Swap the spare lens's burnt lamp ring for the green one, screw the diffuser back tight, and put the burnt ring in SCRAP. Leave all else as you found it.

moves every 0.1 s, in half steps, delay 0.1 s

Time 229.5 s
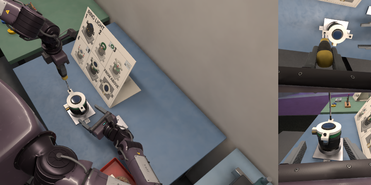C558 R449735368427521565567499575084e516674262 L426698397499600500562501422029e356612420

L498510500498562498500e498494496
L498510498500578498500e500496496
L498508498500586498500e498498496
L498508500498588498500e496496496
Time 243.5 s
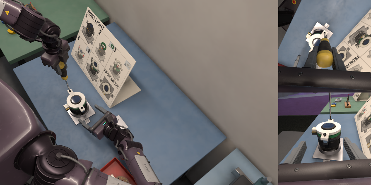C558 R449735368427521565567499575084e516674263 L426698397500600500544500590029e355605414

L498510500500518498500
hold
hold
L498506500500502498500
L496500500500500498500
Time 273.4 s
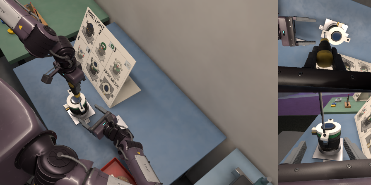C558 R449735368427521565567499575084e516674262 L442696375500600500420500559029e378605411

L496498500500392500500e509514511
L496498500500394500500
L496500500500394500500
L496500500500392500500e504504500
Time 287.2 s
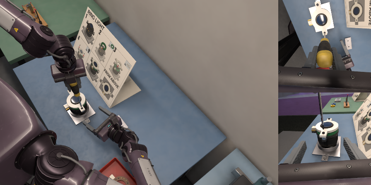C558 R454734365427521565567499574084e515671258 L442695375500600500595500530029e373595400

R521488490 L498498502500476500500
R519486492500498498500 L500496502500470498500e502500500
R519484494 L500496502500466498500
R521484494500498500500 L500496502500464500500
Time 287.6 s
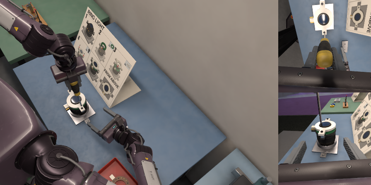C558 R460731363427522565566499575084e514669254 L443694375500600500588500547029e373595400

R519482496498498500500 L502496500500462500500
R518480498498496498500 L502496500500462500500
R518480500 L500496502500464500500
R518480502500498498476 L498494502500464500500
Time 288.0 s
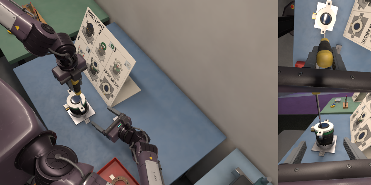C558 R465727362426523563565499576084e513666252 L444693375500600500569500572029e375596402

R516480502498496498500 L502494500500462500500
R516480504 L508496501500462498500
R518480504 L512498501500464498500
R518478504500498498500 L514498501500464500500e518504498
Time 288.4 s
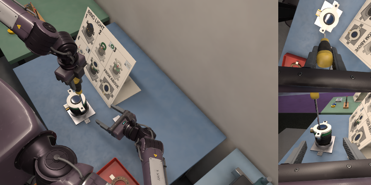C558 R469723362425524561563499578067e513664251 L445692376501600500546500589029e376598404

R516480502498496498500 L518498502500462500500e523504496
R516480500 L520500502500462500500e524506498
R516478504500496498500 L522502500500462500500e528508499
R514478505 L522502500500462500500e528510499
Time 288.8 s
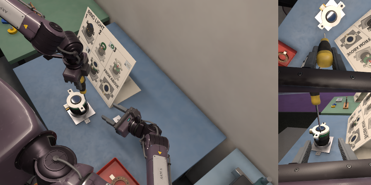C558 R473719363424525560562499579060e513664251 L450692376500600500522500597029e380598403

R513476509498498500500 L524502498500464498500e528510499
R511474509498498500500 L522500500500464498500e526508499
R507472509 L522498500500462500500
R503474506 L524498500500462500500
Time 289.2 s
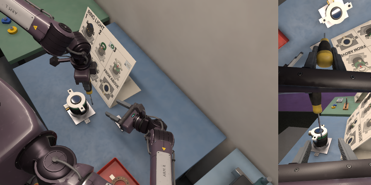C558 R477713365423526558560499580060e513662252 L456693377500600500490500599029e387601403

R503474508 L524498500500464498500
R501472510 L524500500500464498500
R499472510 L524502500500462500500
R497472510 L522502500500462500500
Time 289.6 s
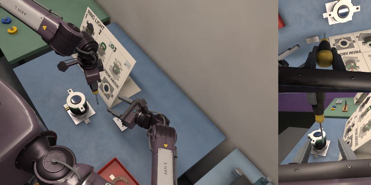C558 R478708367423526558560499580060e513662252 L461693377501600500466500594029e391602403

R499472510 L520502500500464500500
R499472508 L518502500500464500500
R499472508 L516502500500462498500
R497472510 L514504499500462498500
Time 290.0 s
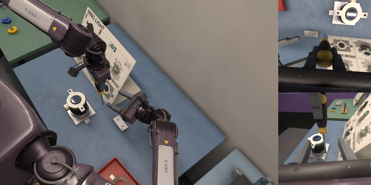C558 R479703369423526558560499580060e514661252 L467694377500600500440500580029e396605402

R493474511 L510506499500466500500
R491480511e507492509 L510506501500468500500
R489488509 L508504499500474500500e515506493
R487496507 L504502498500482500500
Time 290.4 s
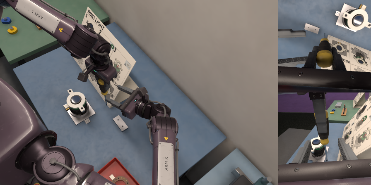C558 R478698371423526558560499580060e514660253 L470695377500600500421500561029e400608403

R490500503
R494500501 L496500500500498500500
hold
hold
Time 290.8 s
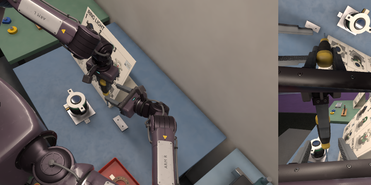C558 R477697372423526558560499580060e515660254 L471696377500600500416500555029e401608402

R494498503500500498488
R489500505
R483502510
R478506514
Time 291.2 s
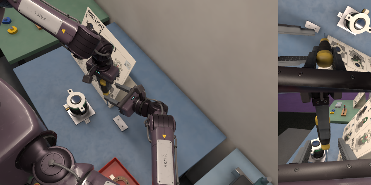C558 R476697373423526558560499580052e515660254 L471696377500600500416500555029e401608402

R476506516
R476504516
R476504516
R478504514
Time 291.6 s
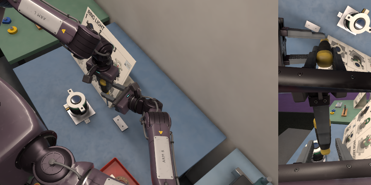C558 R471699377423526558560499580048e516660258 L471696377500600500416500555029e401608402

R485504510
R487502507
hold
hold
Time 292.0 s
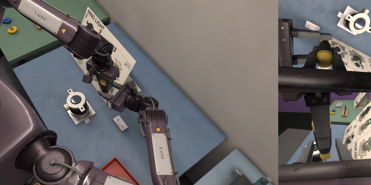C558 R469700379423526558560499580048e517661261 L471696377500600500416500555029e401608402

R498498500500500500460
R498498500500500500460
R496498500500500500460
R496500500500500500460
R498500500500500500467
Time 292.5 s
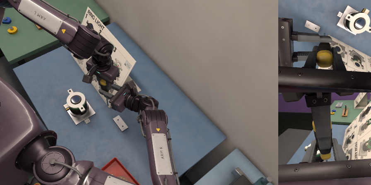C558 R469700379423526558560499580032e517661261 L471696377500600500416500555029e401608402

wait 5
L496498498500500500516
hold
hold
L496498500
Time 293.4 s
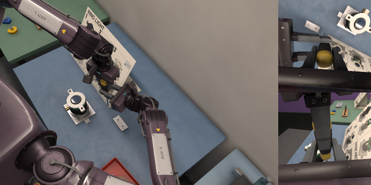C558 R469700379423526558560499580032e517661261 L471696377500600500416500555040e401608402

hold
hold
L496492500
L496480500
L496464502
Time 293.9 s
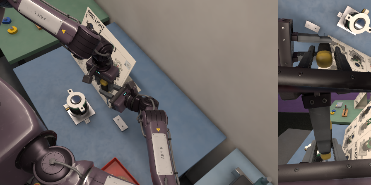C558 R469700379423526558560499580032e517661261 L471695377500600500416500555045e401608402

L496452502
L498444502e487472474
L498436500e482462462
L491438505500498500540e479466468
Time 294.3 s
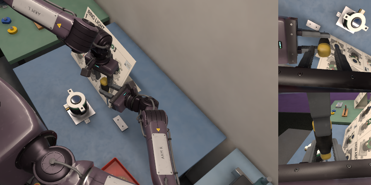C558 R469700379423526558560499580032e517661261 L471684377500600500416500554045e397601396

R496498500 L480448514500496500540e476478483
L469462527500494500540
L456478538500492500540
L449488543500490500540e454490519
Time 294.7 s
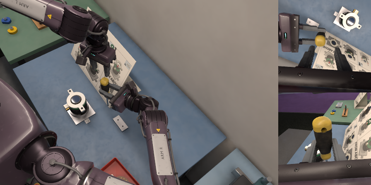C558 R469700378423526558560499580032e517661261 L468674380500600500415500552045e391598395

L448490541500488500540e449486509
L446488537500490500540e449488509
L446488535500490500527e454496513
L450490535500490500500e458500516
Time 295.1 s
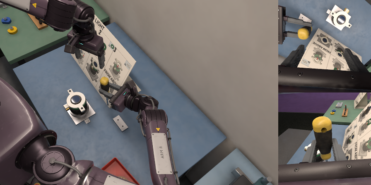C558 R469700379423526558560499580032e517661261 L457672389501600500411500545098e379595398

L456492536500490500500e465500512
L460492532500492500500
L467496523500494500500
L477498512
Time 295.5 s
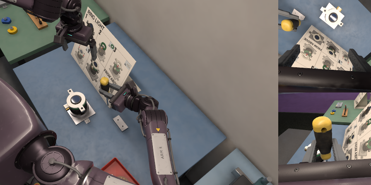C558 R469700379423526558560499580032e517661261 L448670397501600500408501539110e370595401

L488498503
hold
hold
hold
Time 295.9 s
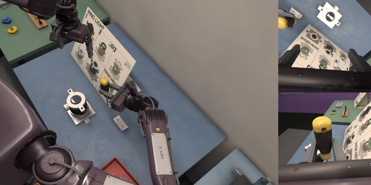C558 R469700379423526558560499580032e517661261 L445670399501600500407501538110e367595402

R504500496494502501500
R515502491487506505500 L496500502500498500500
R523500490481510508500 L496498500
R529502489475510509500
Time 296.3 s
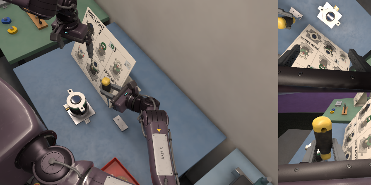C558 R471700378424528558562506578032e517661259 L445670399501600500407501537110e367595402

R533502487471510509500
R536502486469512511500
R537504488467514511500
R535508490467516511500
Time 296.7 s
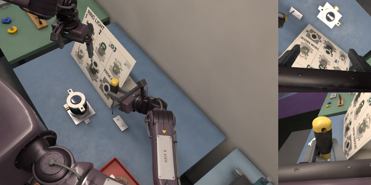C558 R479701375426534558567525570032e516660257 L446670399501600500407500537110e368595402

R535506490469516511500 L496500500
R535506490469516511500
R535506492469516511500
R533506493471516511500
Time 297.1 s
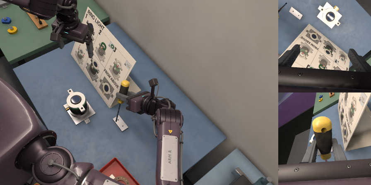C558 R487703373430542557571547553032e516659256 L446670399501600500407500537110e367595402

R533506493471518509500
R533508491469518509500
R533508493469520509500
R532510497471520509500
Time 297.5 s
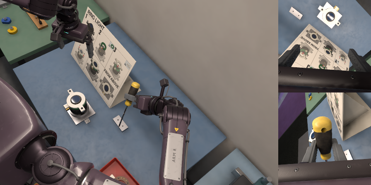C558 R497705371434551555572564527032e516658258 L446670399501600500407500537110e367595402

R532510497471520509500
R533510495471520509500
R530510497471522509500
R528510497471522509500
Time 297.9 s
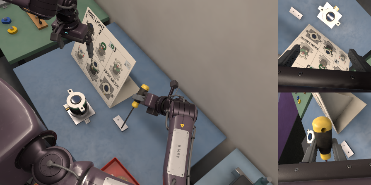C558 R504708371438558554570571504032e517657260 L446670399501600500407500537110e367595402

R528510499473522507500
R528510501473524505500
R528510503473524507500
R528510503473524507500
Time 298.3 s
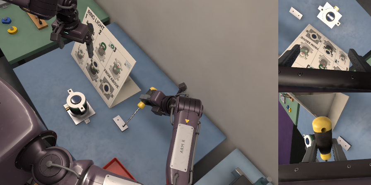C558 R512711371444566551562573473032e519656265 L446670399501600500407500537110e367595402

R528512505473524505500e509488529
R528514505475526505500
R526514505475526505500
R524516504475526505500
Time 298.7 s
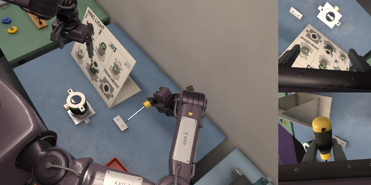C558 R518714372449572547553569451032e520655268 L446670399501600500407501537110e367596402

R523516506476528503500
R519514506477526504500
R512506503488516503500
hold
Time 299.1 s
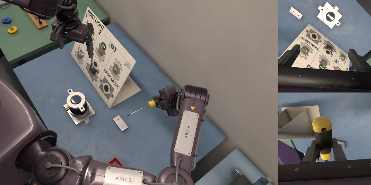C558 R524717373456578543538560430032e521655274 L446670399501600500407500537110e367596402

hold
hold
R496498500
hold
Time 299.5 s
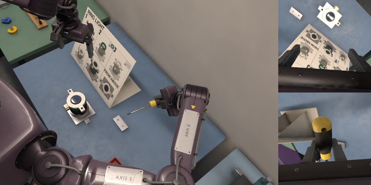C558 R524718373456579543536559428032e521655274 L446670398501600500407500537110e367596402

R496498502
hold
hold
hold
R506508503490512501500
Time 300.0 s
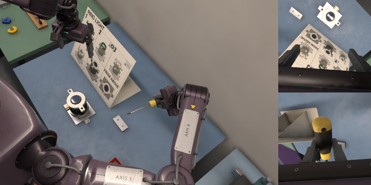C558 R524718373456579543536559428032e521655274 L446670399501600500407501537110e367596402

R517516510479526504500
R521520514477530504500
R521518514480530502500
R519518512480530502500
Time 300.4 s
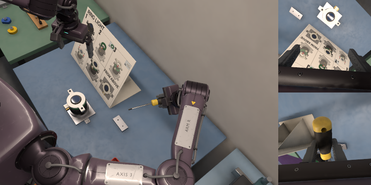C558 R528721375461583540523551417032e522655279 L446670399501600500407500537110e367596402

R519516512480532502500
R519518512480532500500
R519516514482532500500
R518516516484532500500
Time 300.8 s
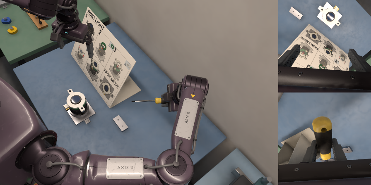C558 R533726378470589535499536407032e522655287 L446670399501600500407500537110e367596402

R520516516484532500500
R518518518484534500500
R518520520484534498500
R518520522486534499500
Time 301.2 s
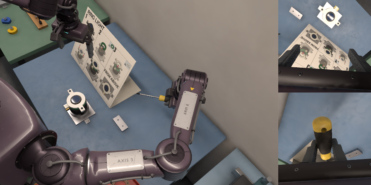C558 R538731382477593530474524406032e522656295 L446670399501600500407500537110e367596402

R516520522486534497500
R514522522488534497500
R514524522488534497500
R513526526488534497500
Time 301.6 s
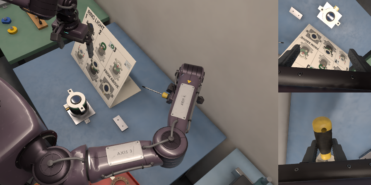C558 R542735386485595526454516413032e521658301 L446670399501600500407500537110e367596402

R511526531490532497500
R504526537494526497500
R500526542496518498500
R497528544498512498500
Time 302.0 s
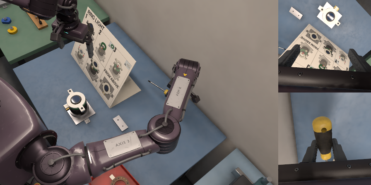C558 R545741393492597521435511425032e517660313 L446670399501600500407500537110e367596402

R493528544500510500500
R494528540500508500500
R494530536500508500500
R495534532500506498500
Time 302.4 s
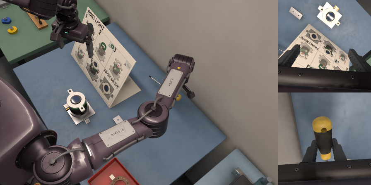C558 R545749404494598521428510431032e508665330 L445670399501600500407500537110e367596402

R493534525502504498500e443526566
R494528516e450524551
R497518506e462520532
R494512499e480514516
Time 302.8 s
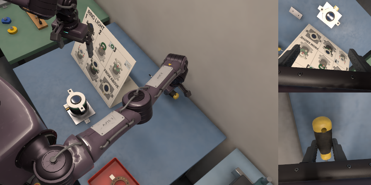C558 R545757410495598521426511433032e498670341 L445670399501600500407501537110e367595402

R495508493e496508502
R495506491e500506498
hold
hold
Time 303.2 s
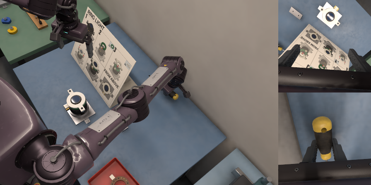C558 R545759410495598521426511433032e497671341 L445670399501600500407501537110e367595402

hold
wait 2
R493500493
R493504491e500504496
R495506493e500504498
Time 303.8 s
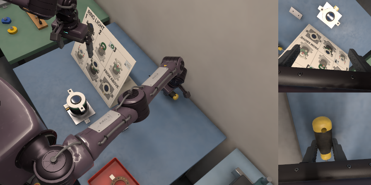C558 R545759410495598521426511433032e497671341 L445670399501600500407501537110e367595402

R496504496e496504504
R494504495e494506503
R493502493
R493502493
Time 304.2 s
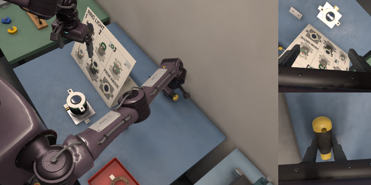C558 R545761410495598521427511433032e498671340 L445670399501600500407501537110e367595402

R495498493500500500515
R495498493500500500514
hold
hold
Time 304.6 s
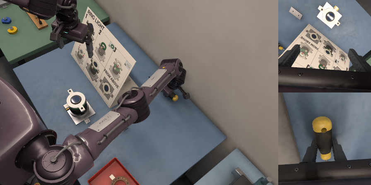C558 R545762410495598521426511433032e498671340 L445670399501600500407501537110e367595402

hold
hold
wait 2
R495496493
R495490493
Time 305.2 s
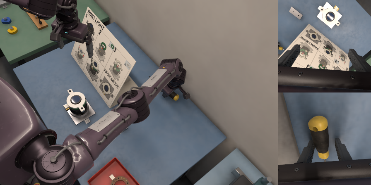C558 R545761410495598521427511433046e498671340 L445670399501600500407501537110e367595402

R496482496
R496474496
R495468491
R495464489
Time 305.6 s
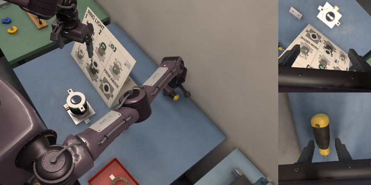C558 R545758410495598521427511433046e499669340 L445670399501600500407501537110e367595402

R495464489
R495464485
R493456475
R489448467
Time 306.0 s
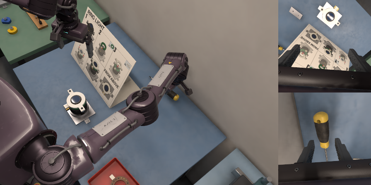C558 R545749408495598521426511433046e507662332 L445670399501600500407501537110e367595402

R484444458
R477444453500500500540
R475448447500500500540
R476454443500500502540
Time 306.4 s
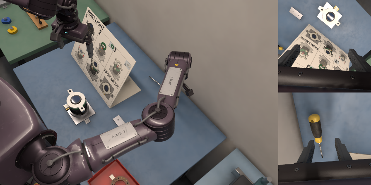C558 R542738400496597522426512433046e515656319 L445670399501600500407501537110e367595402

R478456443500500502540
R478456445498500500540
R478452445498500500540e509474449
R478452445500500502536e505464448
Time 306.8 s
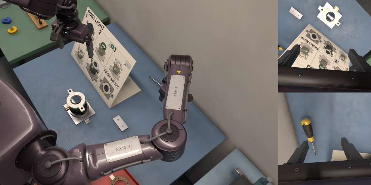C558 R537727386496598522426511434086e520650300 L446670399501600500407501537110e367595402

R480452446e501462448
R480452446e497460449
R479454450e494460457
R480458456e494468463
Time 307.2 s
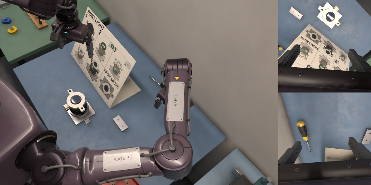C558 R534718376495597522426511434110e521643290 L446670399501600500407501537110e367596402

R486468464e493474473
R491478475e494480483
R495486487e496488496
R496494496
